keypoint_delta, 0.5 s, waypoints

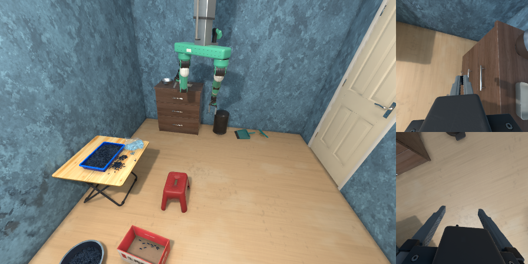R 230 948 1917, 0 100 0, 82 0 -57, 80. L -270 689 2085, -40 86 30, -3 -34 94, 6. Base. Camera 1587, 3 55 84, 100 -5 0

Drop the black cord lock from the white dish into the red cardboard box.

R500500500 L500500500500502495500499504 B362458545
